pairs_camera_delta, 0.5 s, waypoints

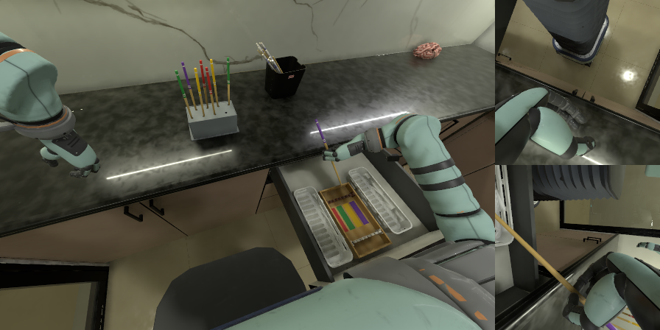R 256 -43 538, -30 -12 94, -85 48 -21, 0, tips 15 30 91, 16 46 92, 5 37 57. L -370 5 335, -81 31 50, -59 -49 -64, 21, tips 13 -23 104, 17 -56 106, 3 -56 105. Base. Camera 682, 5 -54 -84

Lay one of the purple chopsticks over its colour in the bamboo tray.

R: position x=+96 y=+90 z=+51 rotation rx=-13.0 ry=+15.7 rz=+1.0 thumb thumb_x=+1 thumb_y=+3 thumb_z=-1 index index_x=+0 index_y=-2 index_z=-1 middle middle_x=+0 middle_y=+0 middle_z=+0 | L: position x=+0 y=+0 z=+0 thumb thumb_x=+0 thumb_y=+0 thumb_z=+0 index index_x=+0 index_y=+0 index_z=+0 middle middle_x=+0 middle_y=+0 middle_z=+0 | base forward=+0 left=+0 turn_left=+0.0
